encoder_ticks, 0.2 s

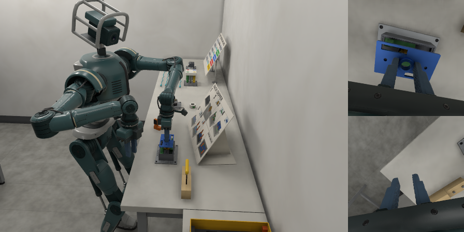R joints 65 86 -56 121 -87 99 49, 345 -381 181, 0 0 -100, 23 97 0, 26. L joints 96 -5 -104 82 -82 77 99, 405 -104 101, 0 0 -100, 24 -97 0, 29. Torso joints 424. Base. Camera 793 -1294 851, -25 86 -45, 96 29 2
2791,3021,1408,3427,1061,3173,2605,26,3139,1996,864,2976,1114,2920,3170,29,424,0,0,2048

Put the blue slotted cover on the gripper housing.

2791,3021,1408,3427,1061,3172,2605,26,3135,1997,861,2974,1112,2919,3167,0,424,0,0,2048
